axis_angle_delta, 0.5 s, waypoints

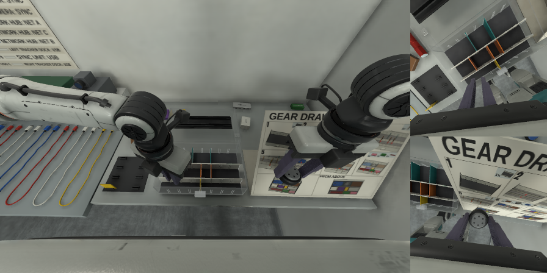R 299 -234 157, 0 0 -100, 0 -100 0, 56. L 303 98 103, 0 0 -100, -43 -90 0, 17. Base. Head 0 52. Camera 145 0 512, 62 0 -79, 0 -100 0

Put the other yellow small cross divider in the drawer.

right position: 0.0 0.0 0.0; gripper: 4.9
left position: 0.1 12.1 -0.3; rotation: 0.01 0.00 -1.00 34.7
base: 0.0 0.0 0.0
head: 0.1 0.0
